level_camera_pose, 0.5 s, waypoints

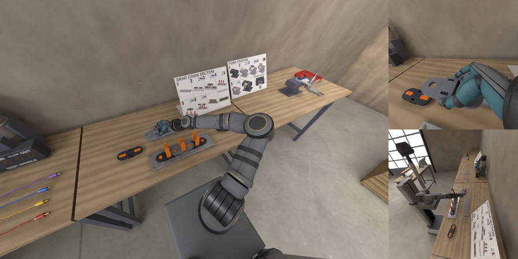R -212 556 473, -72 61 -33, -41 0 91, 34, tips 13 8 104, 12 71 105, 5 38 53. Base. Head -26 49. Camera 685, 0 75 66, 100 0 0
R447639368428561467459500591034t500500500i500500500m500500500 B500500500 E500500

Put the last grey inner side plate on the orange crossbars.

R480636360429561465456500590018t501516498i501485498 E501500
